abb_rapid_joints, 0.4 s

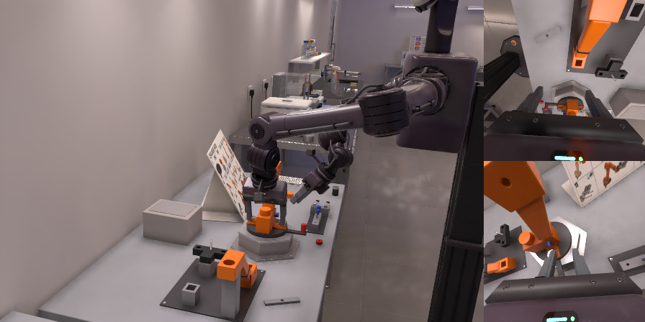R joints 58 11 -95 101 -65 -71 -4, 423 71 964, 63 10 -77, -15 -96 -25, 32. L joints 86 79 -102 96 -67 15 23, 434 379 1018, 3 -33 -94, 100 9 0, 83. Torso joints 878. Base. Camera 98 1473 1525, 34 -90 -29, -93 -36 4
T_ROB_R: MoveAbsJ [57.7,11.0,-94.8,100.6,-64.9,-71.4,-3.5], vmax, fine, tool0;
T_ROB_R: g_MoveTo 31.6;
T_ROB_L: MoveAbsJ [86.0,78.8,-101.7,96.1,-67.0,15.5,23.0], vmax, fine, tool0;
T_ROB_L: g_MoveTo 83.3;
Set_torso [877.6];
Set_base [0.0,0.0,0.0];

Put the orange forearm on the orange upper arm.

T_ROB_R: MoveAbsJ [54.8,20.4,-84.8,106.2,-67.2,-59.5,1.7], vmax, fine, tool0;
T_ROB_R: g_MoveTo 26.0;
T_ROB_L: MoveAbsJ [86.5,78.1,-101.4,92.5,-69.3,14.3,20.1], vmax, fine, tool0;
T_ROB_L: g_MoveTo 73.3;
